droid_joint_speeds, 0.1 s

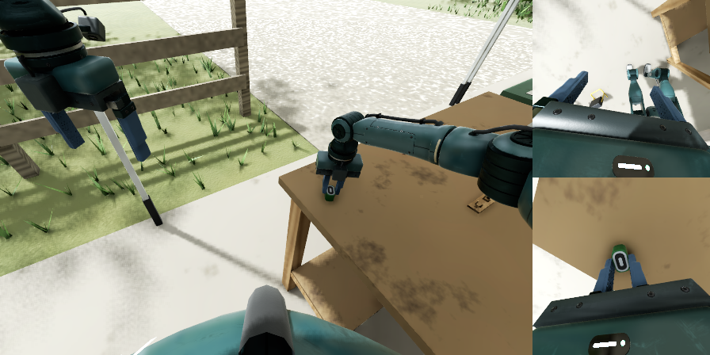R joints 82 24 -103 58 93 -72 41, 584 -188 834, 0 1 -100, -12 -99 0, 26. L joints 117 55 -94 110 111 -102 42, 399 239 1127, 0 0 -100, -26 -97 0, 110. Torso joints 407. Base. Head 0 44. Camera 112 0 1338, 72 0 -70, 0 -100 0

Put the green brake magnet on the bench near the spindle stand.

[0.22, 0.14, 0.09, 0.26, 0.03, -0.24, 0.03, 0.87, 0.00, 0.00, 0.00, -0.01, 0.00, 0.00, 0.00, 0.00, 0.001, 0.000, 0.000, 0.00, 0.00, 0.00]
